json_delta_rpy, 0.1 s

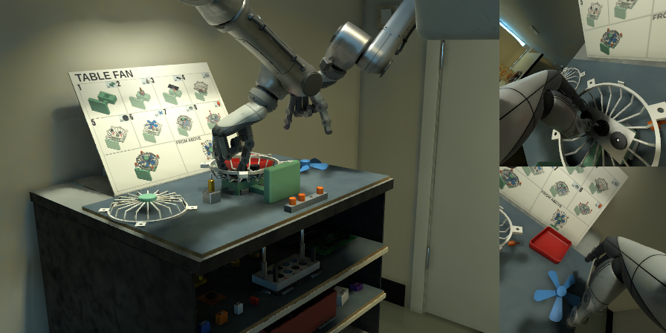R 664 -261 113, 0 0 -100, 99 13 0, 74, tips 9 -10 133, 17 112 134, 6 47 80, -11 43 71. L 622 6 62, 0 0 -100, -40 -92 0, 7, tips 16 -34 134, 17 -65 135, 7 -49 68, -11 -47 61. Camera -245 675 346, 75 -62 -25, -64 -77 -2

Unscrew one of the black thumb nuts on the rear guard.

{"left": {"position": {"x": 0.7, "y": 0.0, "z": -0.1}, "rotation": {"roll": 0.1, "pitch": 0.0, "yaw": -5.5}, "thumb": {"thumb_x": 0.0, "thumb_y": 3.0, "thumb_z": 0.5}, "index": {"index_x": 0.0, "index_y": -3.1, "index_z": 0.5}}}
